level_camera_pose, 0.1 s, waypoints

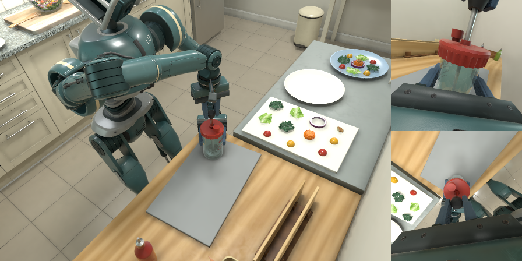R 5 643 717, 1 100 0, -95 1 -30, 27. L 5 768 706, -3 0 -100, -100 1 3, 71. Base. Camera 1715, -5 71 70, 100 7 0
R501661429501600500405501470027 L501692426497500400400501503071 B500500500

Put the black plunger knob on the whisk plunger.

R501663429500600500404500471000 L501692426496500400400500504055 B499500500
